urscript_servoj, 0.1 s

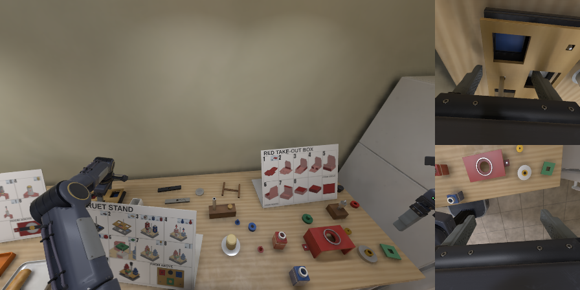R joints 37 -4 -10 83 -14 86 -48, 253 -535 339, 0 0 -100, 0 -100 0, 110. L joints 32 59 8 46 -48 63 -96, 571 585 43, -3 35 -94, -100 -9 0, 83. Torso joints 594. Base. Camera 60 -1 743, 80 -1 -60, -1 -100 0
servoj([0.6542, -0.0653, -0.1665, 1.4544, -0.2474, 1.4933, -0.8346]) # right
rq_move(0) # right
servoj([0.5670, 1.0372, 0.1376, 0.7942, -0.8453, 1.1040, -1.6757]) # left
rq_move(62) # left
set_torso([0.594])
set_base([0.000, 0.000, 0.0000])

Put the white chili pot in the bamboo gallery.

servoj([0.5570, 1.0016, 0.1421, 0.7896, -0.8291, 1.1447, -1.6798]) # left
set_base([0.000, 0.000, 0.0001])
